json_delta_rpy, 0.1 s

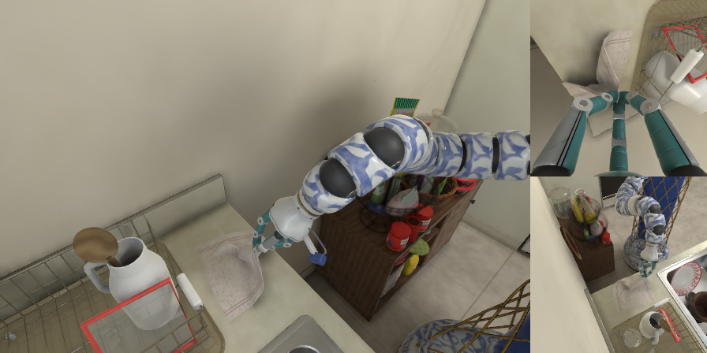R 811 58 1059, 60 3 -80, 78 18 60, 0, tips 0 -9 148, 5 4 148, -5 4 148. Camera 733 441 1573, 12 -76 -64, -99 -12 -4

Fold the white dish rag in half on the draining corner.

{"arm": {"position": {"x": 3.3, "y": 5.6, "z": -5.9}, "rotation": {"roll": -1.4, "pitch": 1.5, "yaw": 3.2}, "grip": 0.30}}
